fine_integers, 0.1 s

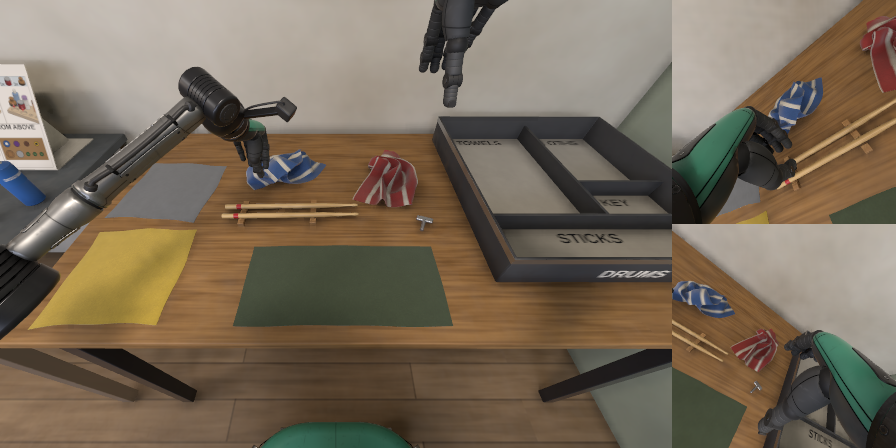R 510 -139 397, 0 0 -100, 100 0 0, 96, tips 15 -12 123, 21 106 124, 4 106 125, -13 107 122, -28 104 102. L 608 163 179, 0 0 -100, -100 -2 0, 17, tips 16 -32 123, 21 -62 125, 4 -65 125, -12 -67 122, -27 -69 109. Base. Head 0 43. Camera 120 0 535, 67 0 -74, 0 -100 0
51047,-13879,39673,22174,22207,-22,9600,1494,-1196,12309,2112,10564,12424,395,10618,12530,-1255,10668,12163,-2816,10435,10223,60835,16270,17857,22387,-22027,-81,1664,1553,-3202,12305,2092,-6240,12480,413,-6491,12474,-1241,-6727,12164,-2725,-6886,10909,0,0,0,-10,7491

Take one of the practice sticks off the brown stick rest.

51038,-13882,39673,22178,22211,-19,9600,1493,-1193,12310,2112,10562,12425,393,10616,12531,-1256,10666,12164,-2816,10434,10224,62356,15520,15020,22419,-22044,-14,2253,1514,-2743,12447,2092,-6625,12520,413,-6630,12516,-1245,-6750,12168,-2721,-6870,10908,16,21,3,-8,7491
